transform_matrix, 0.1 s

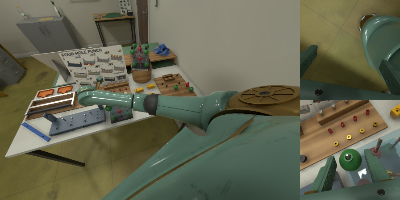R 616 -99 927, 54 -39 -74, -58 -81 0, 50. L 97 336 749, 0 0 -100, 0 -100 0, 110. Base. Head -38 51. Camera 110 -47 1417, 49 -39 -78, -62 -79 0
right matrix: 0.604 -0.582 0.544 0.616 -0.432 -0.813 -0.391 -0.099 0.670 0.001 -0.742 0.927; gripper: 0.050
left matrix: 1.000 0.000 -0.001 0.097 0.000 -1.000 0.000 0.336 -0.001 0.000 -1.000 0.749; gripper: 0.110
base: 0.000 0.000 0.000
head: -0.666 0.892

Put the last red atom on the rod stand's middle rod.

right matrix: 0.604 -0.582 0.544 0.616 -0.431 -0.813 -0.391 -0.100 0.670 0.002 -0.742 0.958
left matrix: 1.000 0.000 -0.001 0.097 0.000 -1.000 0.000 0.335 -0.001 0.000 -1.000 0.749
head: -0.664 0.892
